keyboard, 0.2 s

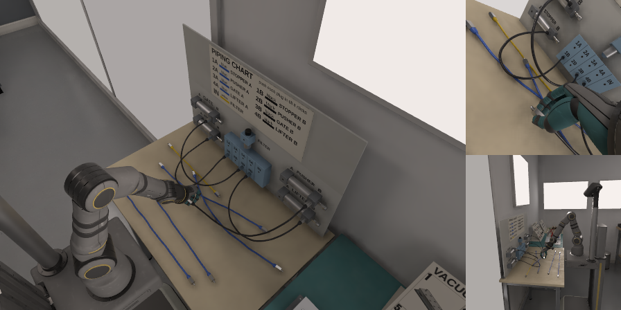R -154 1018 652, -4 100 -1, 65 3 76, 8, tips 13 29 104, 18 50 105, 4 51 105. Base. Camera 1058, 0 75 66, 100 -1 0

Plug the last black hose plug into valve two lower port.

> d3 r16 w2 i1 e5 x8
